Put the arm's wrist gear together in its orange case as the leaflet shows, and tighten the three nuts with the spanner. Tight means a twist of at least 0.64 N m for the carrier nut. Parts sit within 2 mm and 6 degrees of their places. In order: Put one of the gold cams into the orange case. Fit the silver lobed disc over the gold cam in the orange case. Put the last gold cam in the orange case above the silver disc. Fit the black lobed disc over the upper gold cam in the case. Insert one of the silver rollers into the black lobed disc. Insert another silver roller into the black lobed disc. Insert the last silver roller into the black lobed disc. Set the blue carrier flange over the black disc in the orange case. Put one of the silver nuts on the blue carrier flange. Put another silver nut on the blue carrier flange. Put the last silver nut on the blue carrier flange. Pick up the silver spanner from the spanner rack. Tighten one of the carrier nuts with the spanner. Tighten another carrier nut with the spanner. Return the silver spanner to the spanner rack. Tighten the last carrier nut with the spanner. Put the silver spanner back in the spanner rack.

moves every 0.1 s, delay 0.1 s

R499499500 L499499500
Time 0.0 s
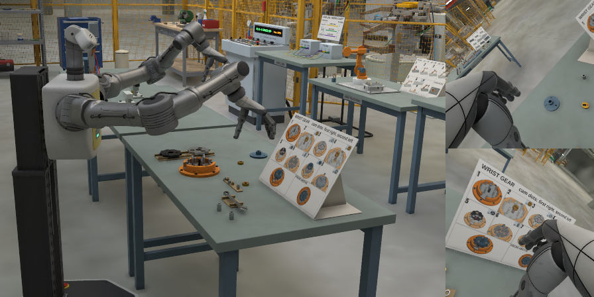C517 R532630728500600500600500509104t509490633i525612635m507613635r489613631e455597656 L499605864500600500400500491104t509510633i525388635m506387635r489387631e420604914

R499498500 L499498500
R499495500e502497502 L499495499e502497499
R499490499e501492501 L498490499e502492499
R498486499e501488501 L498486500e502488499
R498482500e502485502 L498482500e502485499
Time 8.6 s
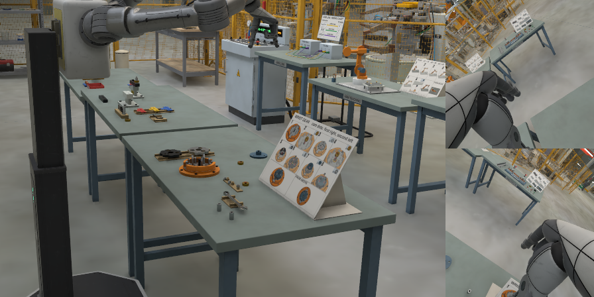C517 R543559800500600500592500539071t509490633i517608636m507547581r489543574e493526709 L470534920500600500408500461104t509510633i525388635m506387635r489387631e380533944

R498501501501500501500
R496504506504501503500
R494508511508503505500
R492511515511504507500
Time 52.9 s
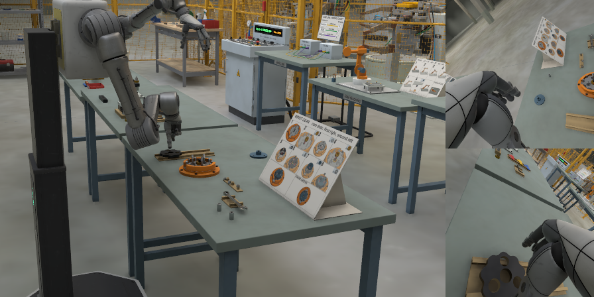C517 R449672846499600500511500599073t509490633i516612634m506547580r489543571e432633736 L470573891500600500411500546104t509510633i525388635m506387635r489387631e379559942

hold
hold
R500506499
R501513500500500499500
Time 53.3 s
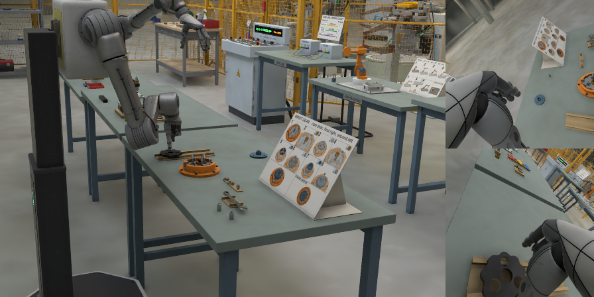C517 R449673846500600500510500599073t509490633i516612634m506547580r489543571e432633736 L470573892500600500411500546104t509510633i525388635m506387635r489387631e379559942

R500517500
R500518499
R499516498
R499512498
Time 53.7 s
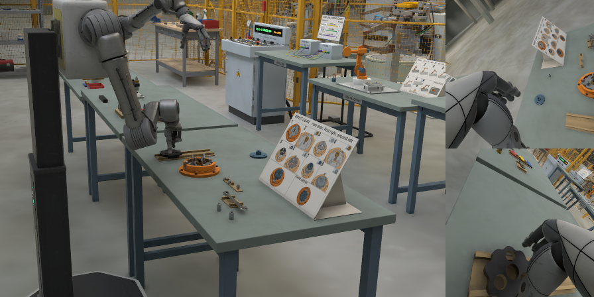C517 R449681847500600500510500599073t509490633i516612634m506547580r489543571e430634736 L470573892500600500411500546104t509510633i525388635m506387635r489387631e379559942

hold
R500501499
hold
hold
Rt501504501i500498501
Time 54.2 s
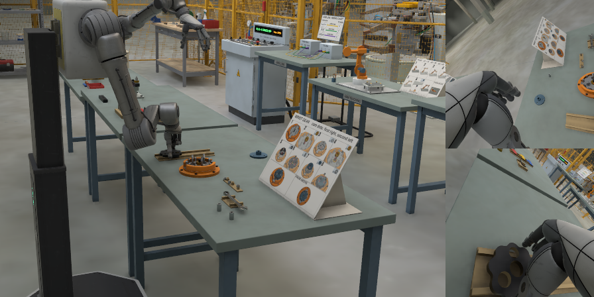C517 R449683847500600500510500599069t509493634i516610635m506547580r489543571e430634736 L470573892500600500411500546104t509510633i525388635m506387635r489387631e379559942

Rt501507501i500495501
Rt501507501i500496501
Rt500501500i500495500
Rt500499500i500495500
Rt500501500i500499500
Rt500515502i500487503m500500499r500500499
